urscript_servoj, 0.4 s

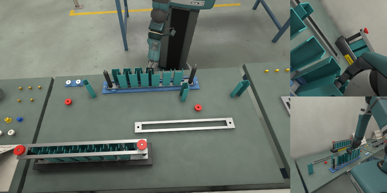R joints 3 34 132 -30 -23, 535 -22 129, 14 -24 -96, 96 27 7, 6, tips 15 31 124, 16 60 125, 6 44 69. Torso joints 736. Base. Camera 1047 154 773, -47 -19 -86, -32 95 -4
servoj([0.0470, 0.5908, 2.3097, -0.5206, -0.4059])
rq_move(238)
set_thumb([0.015, 0.031, 0.124])
set_index([0.016, 0.060, 0.125])
set_middle([0.006, 0.044, 0.069])
set_torso([0.736])
set_base([0.000, 0.000, 0.0000])

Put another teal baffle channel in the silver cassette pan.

servoj([0.0319, 0.5085, 2.3136, -0.4364, -0.3972])
rq_move(152)
set_thumb([0.015, 0.010, 0.124])
set_index([0.016, 0.083, 0.125])
set_middle([0.006, 0.045, 0.072])
set_base([0.000, 0.000, -0.0001])
